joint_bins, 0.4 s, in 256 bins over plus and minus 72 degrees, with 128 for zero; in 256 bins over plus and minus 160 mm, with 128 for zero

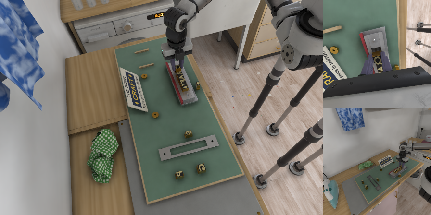R joints 95 104 -90 122 -78 82 115, 583 -225 936, 0 0 -100, -100 -1 0, 23. Torso joints 629. Base. Camera 760 387 1624, -7 -53 -84, -96 26 -8

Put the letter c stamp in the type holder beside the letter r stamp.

128 128 128 128 128 128 128 44 128 128 128 128
